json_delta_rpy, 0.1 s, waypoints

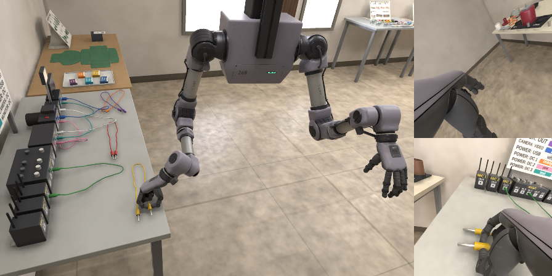R 353 -451 16, 36 -8 -93, -14 -99 4, 1, tips 14 34 108, 22 55 109, 5 45 64, -12 43 57, -28 40 52. L 522 322 262, 0 0 -100, -100 0 0, 96, tips 15 12 123, 26 -106 124, 5 -106 125, -16 -106 122, -40 -102 103. Base. Camera 1132 -391 897, -81 15 -57, 14 99 6

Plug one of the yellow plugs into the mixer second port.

{"right": {"position": {"x": 0.1, "y": 0.0, "z": 4.8}, "grip": 0.00, "thumb": {"thumb_x": 2.4, "thumb_y": 8.0, "thumb_z": -3.2}, "index": {"index_x": -1.0, "index_y": -7.8, "index_z": -4.4}, "middle": {"middle_x": 0.0, "middle_y": 0.7, "middle_z": -1.0}, "ring": {"ring_x": 0.1, "ring_y": 0.2, "ring_z": -1.0}, "little": {"little_x": 0.1, "little_y": 0.8, "little_z": -1.0}}, "left": {"position": {"x": 0.0, "y": 0.1, "z": 0.4}, "thumb": {"thumb_x": -0.1, "thumb_y": -0.1, "thumb_z": 0.0}, "index": {"index_x": 0.0, "index_y": 0.1, "index_z": 0.0}, "middle": {"middle_x": 0.0, "middle_y": 0.1, "middle_z": 0.0}, "little": {"little_x": 0.0, "little_y": 0.1, "little_z": 0.0}}, "base": {"forward": -0.5, "left": 0.0, "turn_left": 0.0}}
